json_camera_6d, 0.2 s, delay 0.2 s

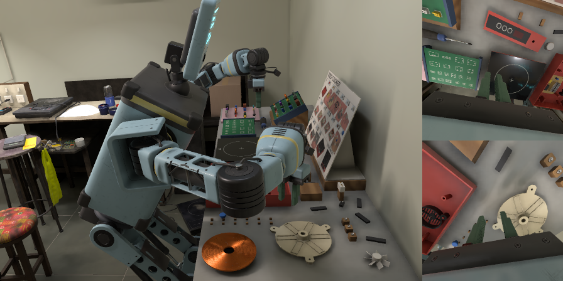R 233 175 1053, 7 92 40, 75 22 -63, 34. L 209 -160 1540, 6 92 39, -8 40 -91, 12. Base. Camera 673, -7 -92 -39
{"right": {"position": [0.233, 0.175, 1.053], "rotation": [0.661, -0.336, 0.671, 0.748, 0.217, -0.628], "gripper": 0.034}, "left": {"position": [0.209, -0.160, 1.540], "rotation": [0.994, -0.026, -0.103, -0.085, 0.397, -0.914], "gripper": 0.012}, "base": [0.000, 0.000, 0.000]}

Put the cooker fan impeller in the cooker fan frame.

{"right": {"position": [0.302, 0.198, 0.986], "rotation": [0.870, -0.247, 0.427, 0.489, 0.314, -0.814], "gripper": 0.034}, "left": {"position": [0.209, -0.160, 1.540], "rotation": [0.994, -0.025, -0.103, -0.085, 0.397, -0.914], "gripper": 0.012}, "base": [0.000, 0.000, 0.000]}
